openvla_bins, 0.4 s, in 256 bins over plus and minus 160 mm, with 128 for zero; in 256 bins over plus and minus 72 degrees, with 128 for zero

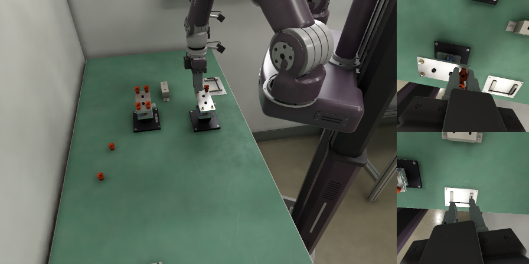R 3 -322 1170, 1 73 68, -43 -61 66, 27. L -3 -170 1068, 2 78 63, -17 -62 77, 18. Base. Camera 1554, -1 -73 -68

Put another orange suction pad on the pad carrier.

128 128 128 128 128 128 74 128 129 129 128 128 128 27 128 128 128
